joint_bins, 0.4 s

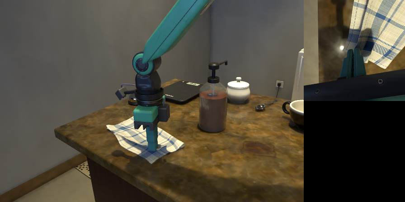R joints -20 33 104 42 -4, 433 161 1038, 0 0 -100, 42 -91 0, 2. Camera 38 559 1386, 65 -66 -37, -73 -68 -7

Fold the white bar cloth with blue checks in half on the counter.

126 131 128 125 124 7
